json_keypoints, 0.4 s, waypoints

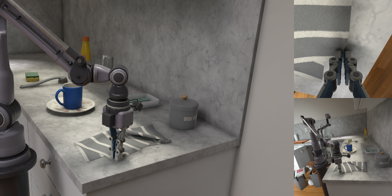R 270 -177 19, 0 1 -100, 29 -96 0, 3. Camera -125 -877 452, 55 78 -30, 83 -56 6
{"arm": {"points": [269.9, -177.3, 138.7, 266.9, -165.6, 18.8, 273.6, -187.7, 18.7]}}

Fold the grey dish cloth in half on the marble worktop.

{"arm": {"points": [268.1, -173.2, 135.8, 266.1, -163.7, 15.8, 271.9, -182.9, 15.9]}}
